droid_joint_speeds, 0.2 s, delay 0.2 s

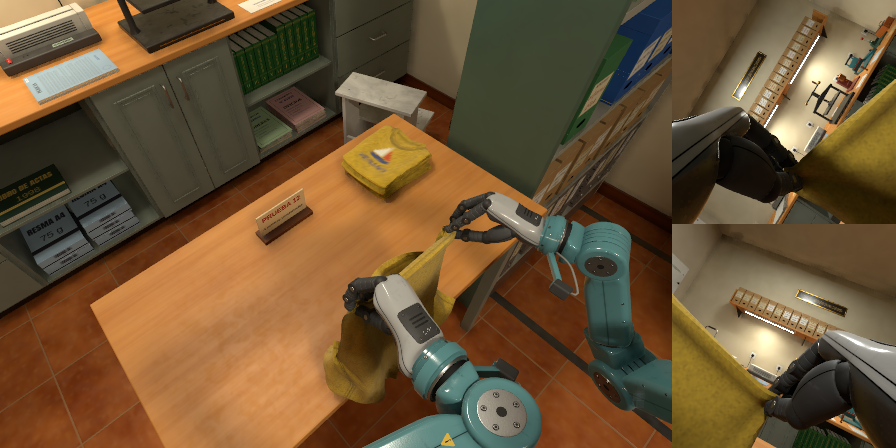R joints 25 17 13 134 41 -67 9, 533 -236 304, 66 41 -63, 69 1 72, 0, tips 15 35 125, 22 49 125, 4 45 124. L joints 107 16 -81 123 23 -106 71, 511 8 381, 68 13 -72, -72 27 -63, 0, tips 15 -37 125, 22 -50 126, 3 -47 126. Torso joints 283. Base. Camera 329 174 880, 48 -37 -80, -66 -75 -5

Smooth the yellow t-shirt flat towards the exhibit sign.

[0.14, -0.01, -0.22, -0.17, -0.03, 0.05, -0.11, 1.00, 0.000, 0.000, 0.000, 0.000, 0.000, 0.000, 0.000, 0.000, 0.000, -0.05, 0.11, -0.11, 0.09, -0.06, -0.12, 0.20, 1.00, 0.000, 0.000, 0.000, 0.000, 0.000, 0.000, 0.000, 0.000, 0.000, 0.011, 0.000, 0.000, 0.00]
